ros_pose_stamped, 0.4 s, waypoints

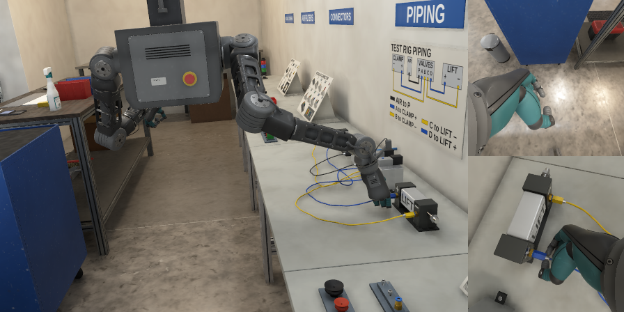R -195 -682 835, 58 -37 -73, -80 -5 -60, 4, tips 17 33 107, 18 60 108, 6 43 74, -10 40 66. L 507 195 990, 53 -27 -80, 28 -84 47, 13, tips 17 -27 106, 17 -67 108, 6 -44 74, -10 -41 66. Base. Camera -1489 -251 1447, 95 5 -31, 2 -100 -9
right_pose: {position: {x: -0.1952, y: -0.6822, z: 0.8352}, orientation: {x: -0.630, y: 0.683, z: -0.357, w: 0.092}}
right_gripper: {position: 0.0038}
right_thumb: {thumb_x: 0.0174, thumb_y: 0.0325, thumb_z: 0.1068}
right_index: {index_x: 0.0181, index_y: 0.0595, index_z: 0.1081}
right_middle: {middle_x: 0.0062, middle_y: 0.0431, middle_z: 0.0742}
right_ring: {ring_x: -0.0099, ring_y: 0.0401, ring_z: 0.0664}
left_pose: {position: {x: 0.5070, y: 0.1947, z: 0.9901}, orientation: {x: 0.927, y: 0.204, z: 0.243, w: 0.201}}
left_gripper: {position: 0.0131}
left_thumb: {thumb_x: 0.0175, thumb_y: -0.0272, thumb_z: 0.1061}
left_index: {index_x: 0.0173, index_y: -0.0669, index_z: 0.1076}
left_middle: {middle_x: 0.0059, middle_y: -0.0436, middle_z: 0.0741}
left_ring: {ring_x: -0.0099, ring_y: -0.0408, ring_z: 0.0658}
base: {forward: 0.0000, left: 0.0000, turn_left: 0.000}

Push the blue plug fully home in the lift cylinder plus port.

right_pose: {position: {x: -0.1954, y: -0.6823, z: 0.8351}, orientation: {x: -0.630, y: 0.683, z: -0.357, w: 0.092}}
right_gripper: {position: 0.0000}
right_thumb: {thumb_x: 0.0194, thumb_y: 0.0498, thumb_z: 0.0968}
right_index: {index_x: 0.0215, index_y: 0.0437, index_z: 0.0981}
right_middle: {middle_x: 0.0062, middle_y: 0.0432, middle_z: 0.0712}
right_ring: {ring_x: -0.0099, ring_y: 0.0402, ring_z: 0.0623}
left_gripper: {position: 0.0134}
left_thumb: {thumb_x: 0.0175, thumb_y: -0.0268, thumb_z: 0.1057}
left_index: {index_x: 0.0179, index_y: -0.0666, index_z: 0.1075}
left_middle: {middle_x: 0.0058, middle_y: -0.0436, middle_z: 0.0741}
left_ring: {ring_x: -0.0099, ring_y: -0.0408, ring_z: 0.0659}
base: {forward: -0.0001, left: 0.0000, turn_left: 0.000}
